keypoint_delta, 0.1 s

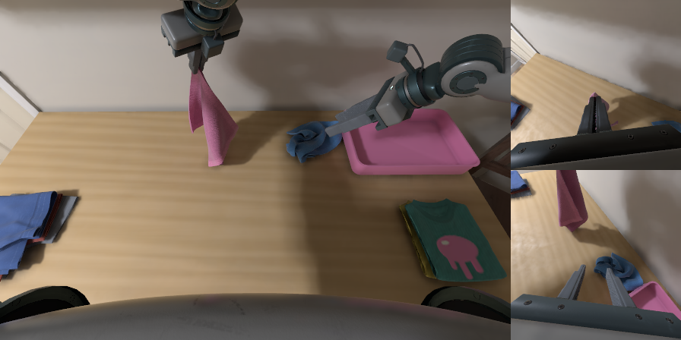R 207 417 408, -48 81 33, 58 2 81, 50. L -137 306 484, -33 82 47, 82 1 57, 3. Base. Head 0 57. Camera 1399, 0 84 54, 100 0 0

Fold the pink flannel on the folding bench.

R500500500 L500500500496500498504500503 B500500500
